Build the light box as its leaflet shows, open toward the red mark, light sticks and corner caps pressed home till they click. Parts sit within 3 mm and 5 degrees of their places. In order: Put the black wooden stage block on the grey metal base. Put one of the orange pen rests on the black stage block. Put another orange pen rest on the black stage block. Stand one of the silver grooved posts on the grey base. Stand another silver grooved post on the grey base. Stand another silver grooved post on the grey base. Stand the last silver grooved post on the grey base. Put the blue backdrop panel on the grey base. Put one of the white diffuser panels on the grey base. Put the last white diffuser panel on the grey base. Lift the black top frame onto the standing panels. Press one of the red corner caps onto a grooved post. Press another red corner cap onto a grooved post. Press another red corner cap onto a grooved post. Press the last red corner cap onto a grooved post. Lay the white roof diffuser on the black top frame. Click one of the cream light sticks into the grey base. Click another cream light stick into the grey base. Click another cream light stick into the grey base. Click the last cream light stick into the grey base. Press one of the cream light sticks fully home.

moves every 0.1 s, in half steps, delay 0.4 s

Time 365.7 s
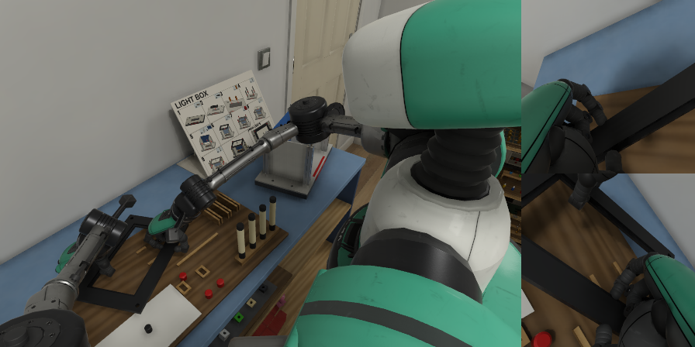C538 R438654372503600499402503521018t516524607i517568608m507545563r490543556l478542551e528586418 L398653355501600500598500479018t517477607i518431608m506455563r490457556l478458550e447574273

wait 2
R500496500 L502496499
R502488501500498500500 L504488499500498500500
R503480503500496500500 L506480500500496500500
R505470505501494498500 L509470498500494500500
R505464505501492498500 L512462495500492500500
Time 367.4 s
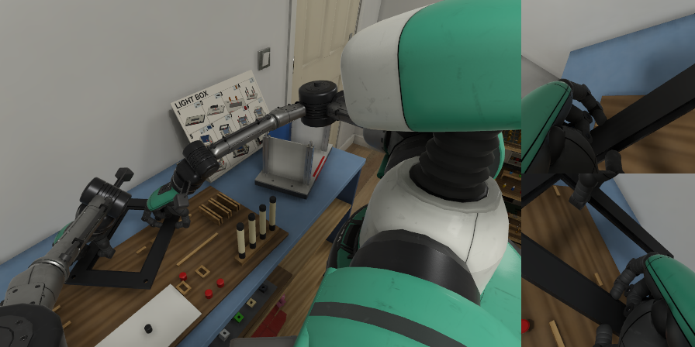C538 R441636376503600500400503507018t516524606i517569608m507545563r490543556l478542551e533578424 L404635354501600501600500493018t517476607i518431608m506455563r490457556l478458550e446566269

R504456509500492500500 L514456496500490500500
R504456509500492500500 L514456496500492500500
R504458507500490500500 L513456498500492500500
R505462505500490500500 L514460496500492500500e503478503
R505470505 L513466498499494502500
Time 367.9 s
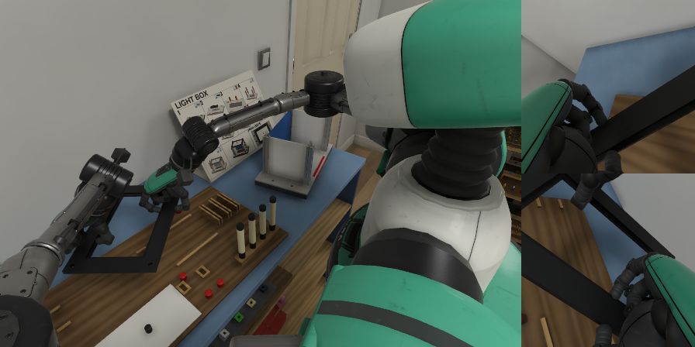C538 R442624378503600501400503498018t516524607i517568608m507545563r490543556l478542551e536572425 L407623352500600502600499502018t517476607i518431608m506455563r490457556l478458550e447561269

R503476505501496498500 L509474498499496502500
L506488500
R498494501500498500500 L502494501500498500500
hold
hold
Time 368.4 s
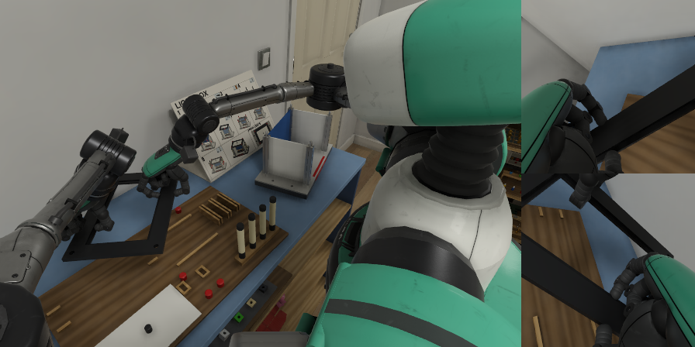C538 R443615379503600501400503491018t516524607i517568608m507545563r490543556l478542551e538569427 L410613352500600502600500509018t517476607i518431608m506455563r490457556l478458550e448556268

hold
hold
B500496496
R501498498 B500488488
B500478480
B500470472
